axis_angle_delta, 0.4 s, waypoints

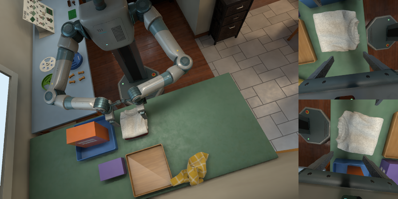R 588 -146 164, 0 0 -100, 100 0 0, 120. L 587 53 166, 0 -1 -100, -100 -1 0, 120. Base. Camera 1002 174 1244, -40 -5 -91, 23 96 -16

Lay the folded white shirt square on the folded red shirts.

right position: 0.0 -0.2 0.1; rotation: -0.87 -0.38 -0.32 0.2
left position: 0.2 0.0 -0.1; rotation: 0.04 0.03 1.00 1.8; gripper: 11.7
